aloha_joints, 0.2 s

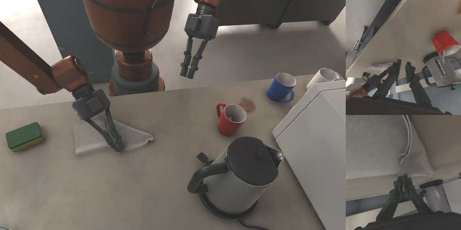R joints 31 114 -97 127 -46 -40 150, 389 -550 23, 74 -19 -64, 25 97 0, 4. L joints 103 30 -99 118 51 -31 31, 455 -241 151, 15 -65 -74, 94 -14 31, 17. Torso joints 410. Camera 675 -750 643, -27 53 -81, 84 54 8
[1.794, 0.527, -1.730, 2.065, 0.885, -0.539, 0.535, 0.12, 0.534, 1.982, -1.697, 2.211, -0.801, -0.701, 2.624, 0.03, 0.410]

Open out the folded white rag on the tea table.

[1.794, 0.527, -1.730, 2.064, 0.884, -0.539, 0.535, 0.12, 0.536, 1.981, -1.694, 2.210, -0.789, -0.691, 2.615, 0.00, 0.410]
